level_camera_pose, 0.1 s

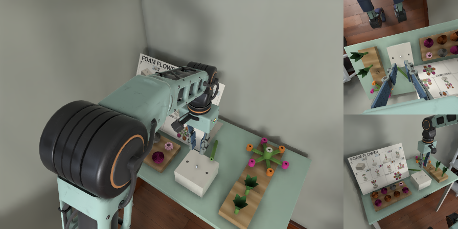R 48 634 448, 0 100 0, -84 0 55, 26. Base. Camera 842, -4 73 68, 100 6 0
R512658362500600500416500555026 B500500500

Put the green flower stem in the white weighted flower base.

R512658362500600500401500513026
